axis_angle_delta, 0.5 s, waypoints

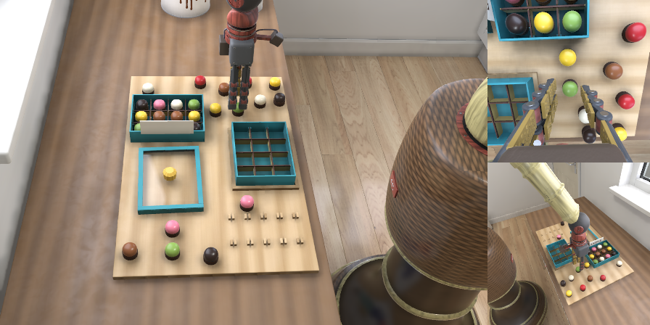R 563 -216 852, -1 1 -100, 12 -99 -1, 38. Base. Camera 572 798 1722, -3 -68 -74, -100 -3 7

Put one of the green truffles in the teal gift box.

position: 0.1 -0.1 -2.4; rotation: -0.71 -0.71 -0.04 0.5
base: 0.0 0.0 0.0
